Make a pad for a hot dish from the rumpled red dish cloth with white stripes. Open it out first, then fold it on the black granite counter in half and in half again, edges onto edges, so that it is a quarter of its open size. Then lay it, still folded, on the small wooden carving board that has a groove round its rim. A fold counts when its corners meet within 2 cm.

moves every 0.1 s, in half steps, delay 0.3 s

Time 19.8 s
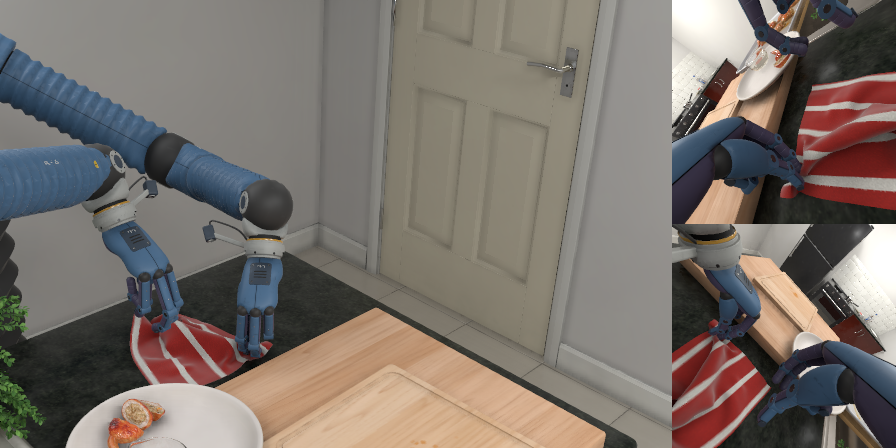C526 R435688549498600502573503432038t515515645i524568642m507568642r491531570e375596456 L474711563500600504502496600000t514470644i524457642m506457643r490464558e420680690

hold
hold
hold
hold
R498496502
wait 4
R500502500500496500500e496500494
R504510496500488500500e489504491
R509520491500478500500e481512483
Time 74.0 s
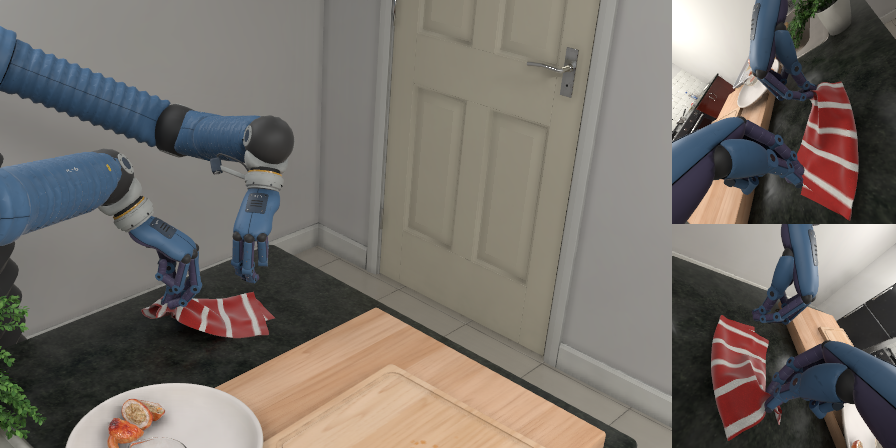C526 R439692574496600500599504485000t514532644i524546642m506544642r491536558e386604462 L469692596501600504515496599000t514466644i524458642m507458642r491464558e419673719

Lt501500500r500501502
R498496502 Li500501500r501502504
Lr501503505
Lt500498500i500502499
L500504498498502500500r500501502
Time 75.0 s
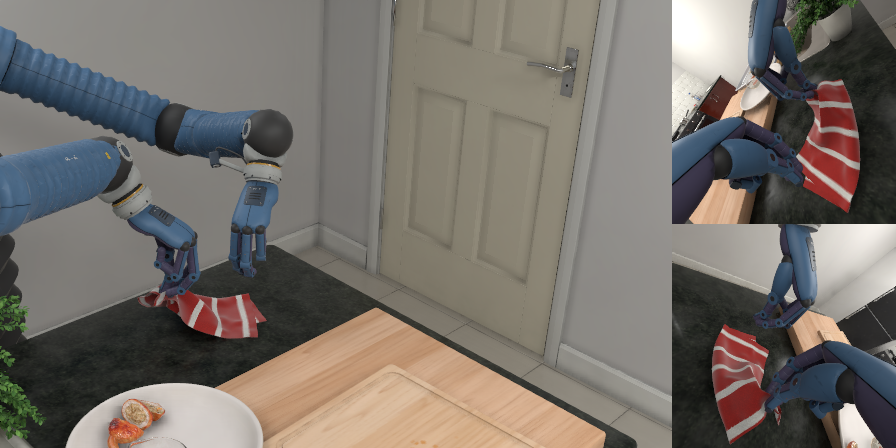C526 R439690575496600500599504486000t514532644i524546642m506544642r491536558e386603462 L469692595500600501515499599000t515466644i524456642m506456641r491467563e419674719

L511548489492502501500
L504546496
L500538500498502498500
L500528500
L498516502
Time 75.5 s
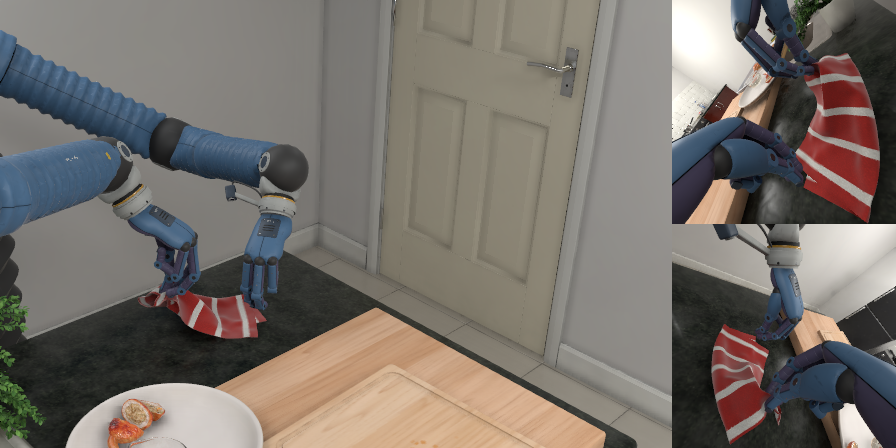C526 R439690575496600500599504486000t514532644i524546642m506544642r491536558e386603462 L474707590498600493519507598000t515466644i524456642m506456641r491467564e416682714

L496508502t500498500i499505499m500505500
Lt500493500i498507499m500507499
Lt501488499i497509497m500509497r500499498
Lt501487499r500499497
Lr500499497
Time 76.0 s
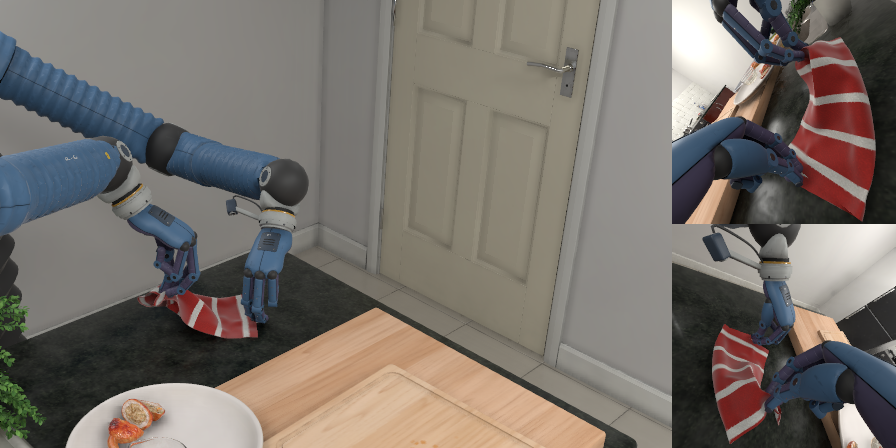C526 R439690575496600500599504486000t514532644i524546642m506544642r491536558e386603462 L474711590499600493519507598000t515466644i524457643m506458642r491467564e415684714

Lr500499497
R498498502t501514499i498494497m500494497 Lr500499497
R496502498t501512499m500495497
R493508490500502498500t501510499i499495498m500495498e494506496
R489518483500504498500t501509499i499496498m500496498e487512487
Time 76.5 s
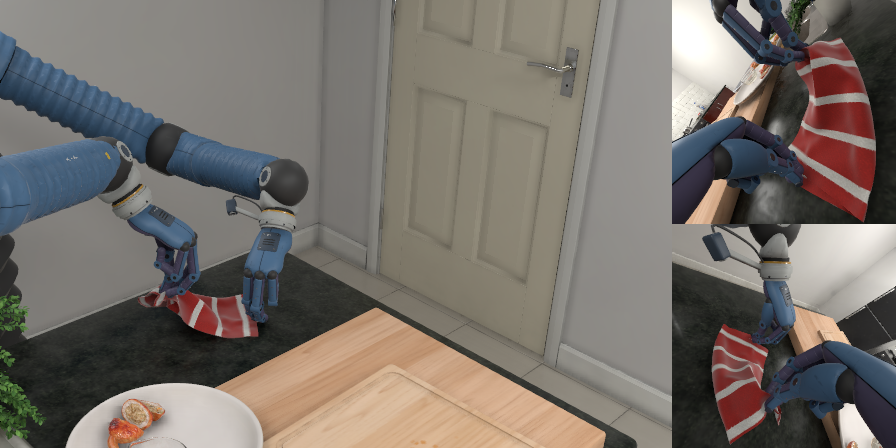C526 R439690575496600500599504486000t514532644i524546642m506544642r491536558e386603462 L475711590499600493519507598000t515466644i524459642m507459642r491465559e415684714

R484526475500506498500e483520485
R482530471500506500500t501508500r500500501e478518480
R484530469500506500500
R488526471t501507500m500496498r500499502
R490524473
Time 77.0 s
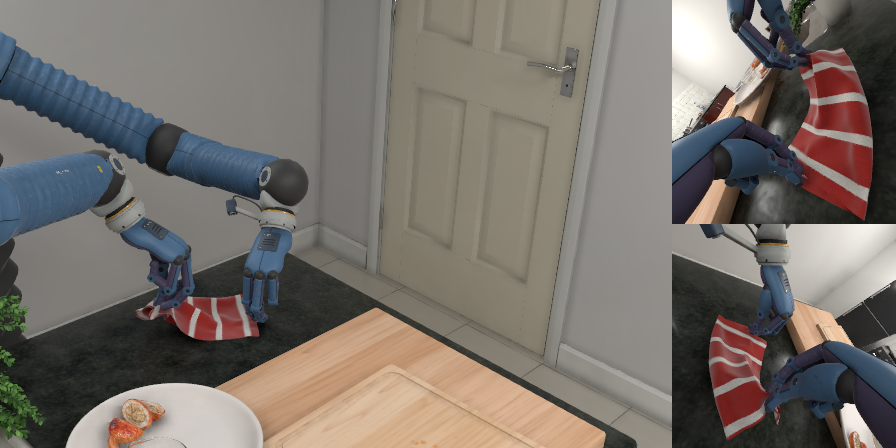C526 R436695570497600501598503483000t515532644i524546642m506544642r491536558e383605460 L475711590499600493519507598000t515466644i524459642m507459642r491465558e415684714

R490518475
R488512479i499497499
R487506483r500500501
R487500487m499497498
R485496487
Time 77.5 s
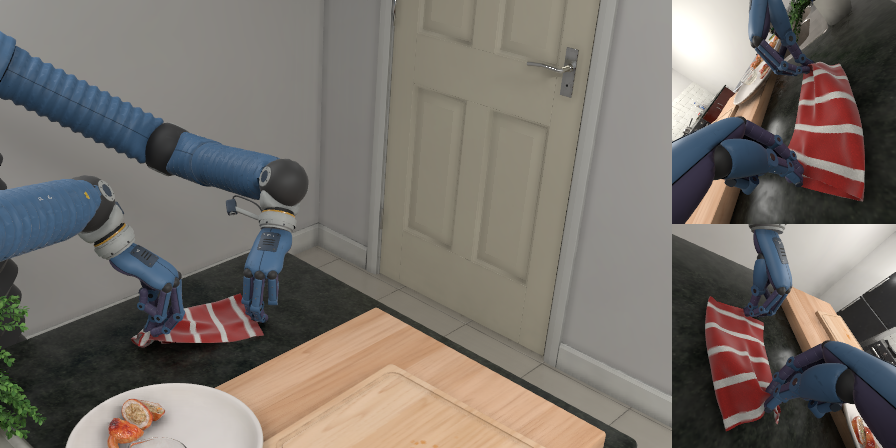C526 R433702562497600501598504481000t515532644i524546642m507544642r491535560e375610454 L475711590499600493519507598000t515466644i523459642m507459642r491465558e415684714

R485496487r500499501
R485496489 Lt501487499
R485496489e483500491
R485496489e483498491
R485496491e485498493
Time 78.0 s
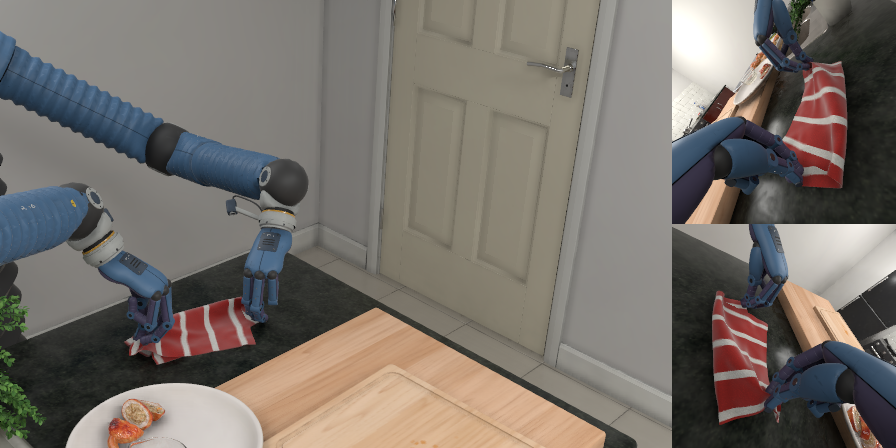C526 R430703558497600501598503481000t515532644i524546643m506545642r491534561e370611451 L475711590499600493519507598000t515466644i523459642m507459642r491465558e415684714

R488494495
R492496497
hold
hold
hold
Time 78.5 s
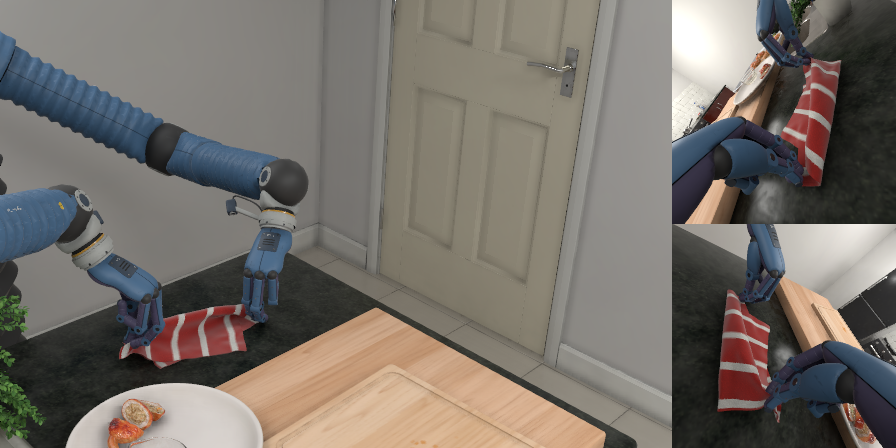C526 R427702555497600501598503481000t515532644i524546643m506545642r491534561e366610449 L475711590499600493519507598000t515466644i523459642m507459642r491465558e415684714

L498498502t501490500i499504498m499503497
L498492502t500502501i501492500m500491500r500502505
L498478502t500515501i501483500m500484500r500502506
L496464500t500520500i500477500m500481500r500504509
L494454496500502500500m499481500r500502508
L489454493502506500500i499490500
L485456483504510500500
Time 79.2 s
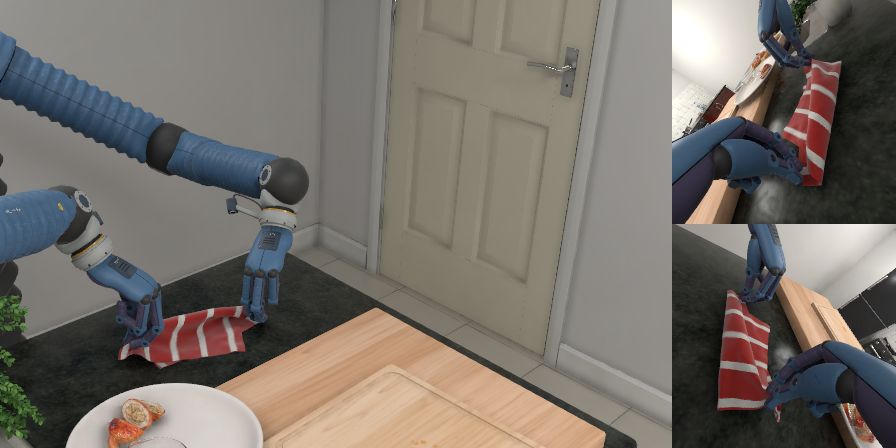C526 R427703555496600501598504481000t515532644i524546643m506545642r491534561e365611448 L475710590499600493519507598003t515469645i524451642m507451642r491467562e415683714

L480462475504516498500m500499500
L473470466506520498500
L469476460506524498500
L467484458506526500500
L469490458508526497500
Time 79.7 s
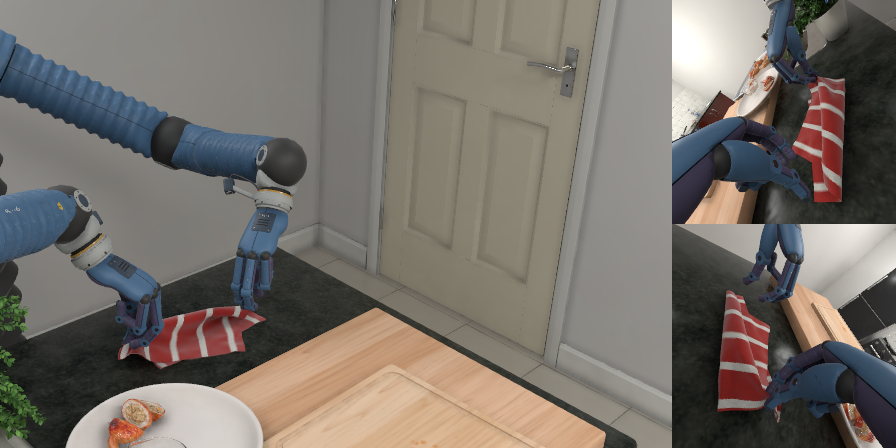C526 R427703555497600501598504481000t515532644i524546643m506545642r491534561e365610448 L472700586499600495527505596037t515485644i524432642m506432642r491469570e419678710

L471496462506524498500
L473500468506520498500e511486457
L480502479504514500500e508490467
L487500485502510500500e506492475
L492498495
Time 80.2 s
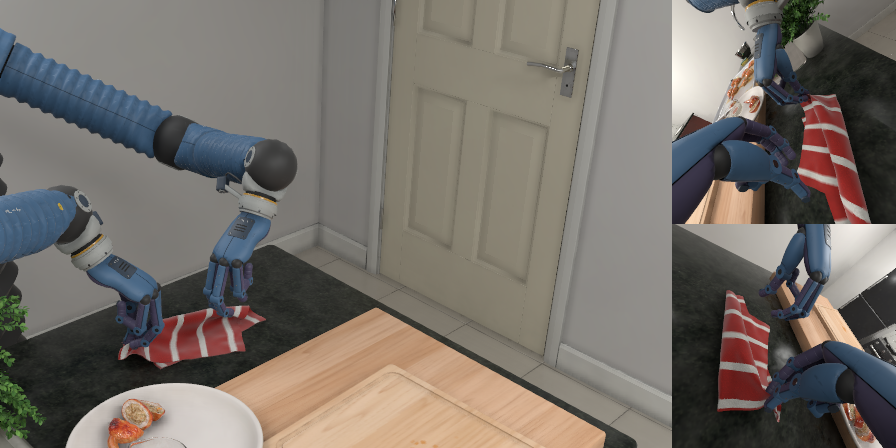C526 R427703555497600501598504481000t515532644i524546643m506545642r491534561e366610448 L464697575501600501548499588037t515485644i524432642m506432642r491469570e423674698

R498496502
hold
L498498502
L498498502
hold
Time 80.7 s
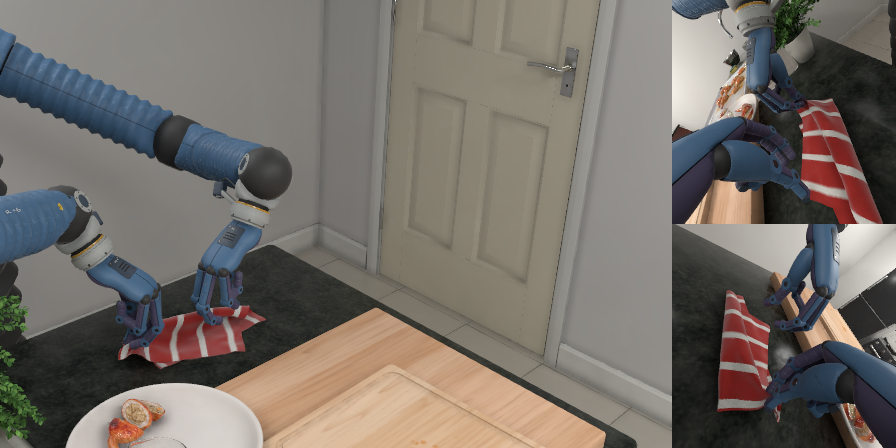C526 R427703555497600501598504481000t515532644i524546643m506545642r491534561e366611448 L461697572501600503554496584037t515485644i524432642m506432642r491469570e424672694

L498502502500502500500
L498514502500504500500
L498530500500506498500
L498542500500508498500
L498546502500508498500
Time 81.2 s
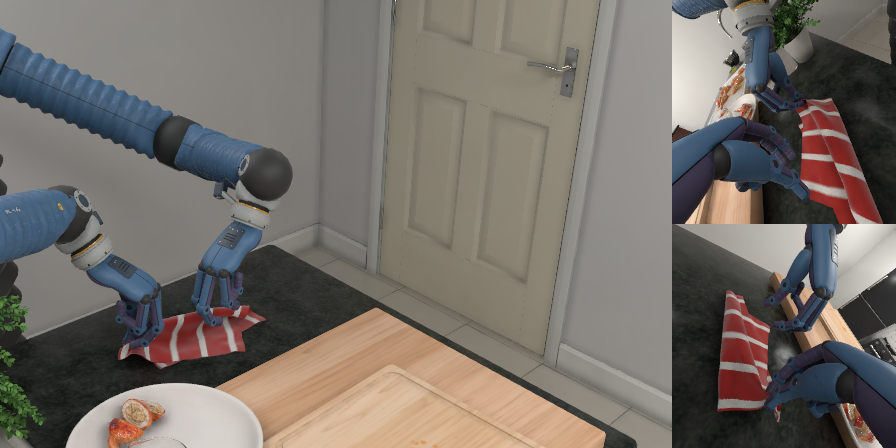C526 R427703555497600501598504481000t515532644i524546643m506545642r491534561e366611448 L462698571501600503555496583037t515485644i524432642m506432642r491469570e424672694

L498540502500506500500
L498530502
L498520502
L498508502
L498502502500500498500
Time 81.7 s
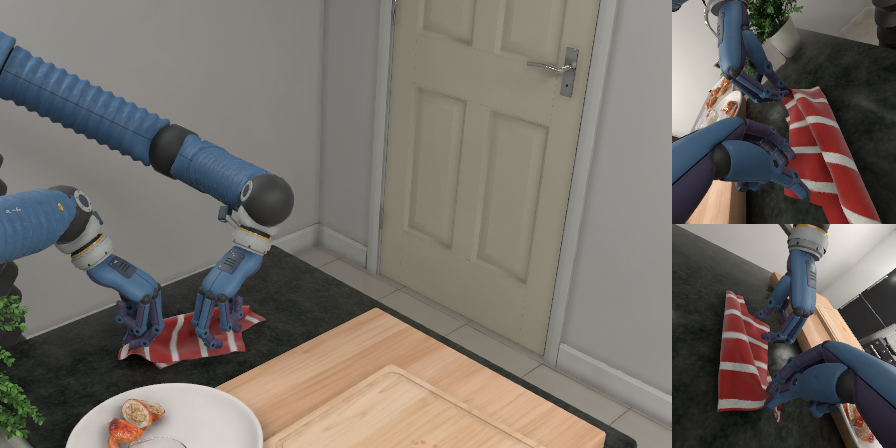C526 R427703555497600501598504481000t515532644i524546643m506545642r491534561e366611448 L462710571502600503560496580037t515485644i524432642m506432642r491469570e422676693

hold
hold
Rt501508499i499496498m500496498 Lt500498500i500501500m500501500
Rt501513499i498494497m500494497r500501499 Lt500495500i500505500m500505500
Rt501515499i498493497m499493497r500501498
Rm499493496r500501497 Lt500495500i500504500m500505500
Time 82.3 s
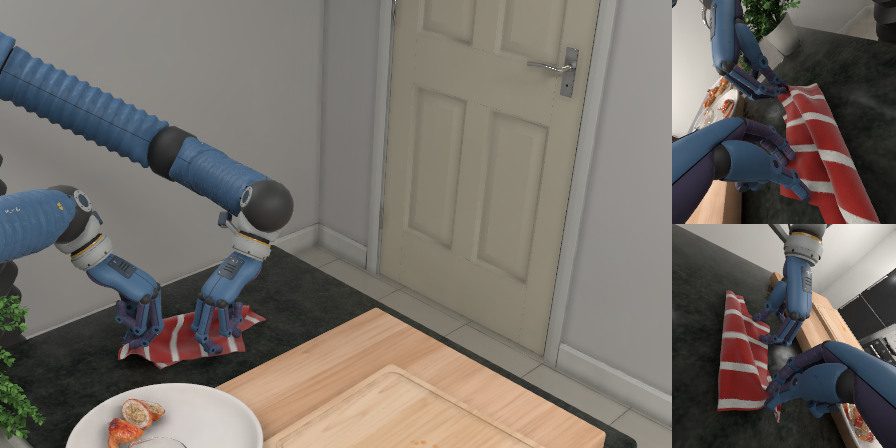C526 R427703555497600501598504481000t515532644i524546643m506545642r491534561e366611448 L462711571502600503560496580037t515485644i524433642m506432642r491469570e422678693

Rt501515499r500501498 Lt500495500i500504500m500505500
Lt500495500i500504500m500505500
Rr500501499 Lt500495500i500504500m500505500
Lt500495500i500504500m500505500
Lt500495500i500504500m500505500
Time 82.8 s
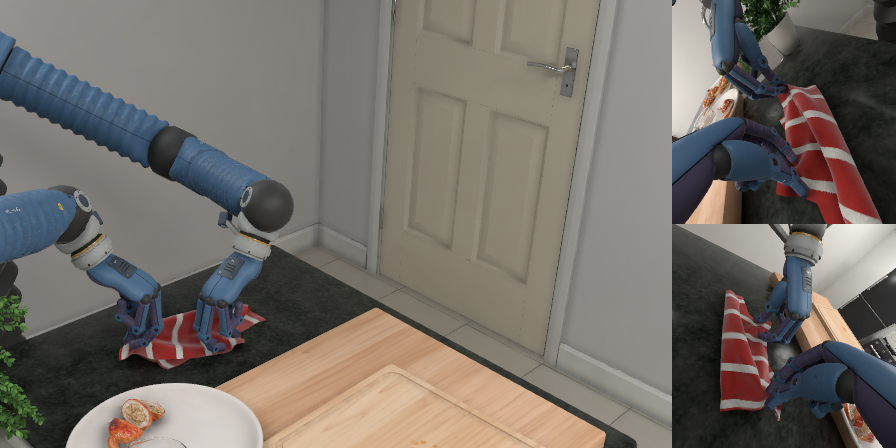C526 R427703555497600501598504481000t515533644i524546643m506544642r491535558e366611448 L462711571503600504560495580025t515480644i524440642m506440642r491469570e422678693

Lt500495500i500504500m500505500
Lt500495500i500505500m500505500
Lt500495500i500505500m500505500
Lt500495500i500505500m500505500
Lt500495500i500505500m500505500
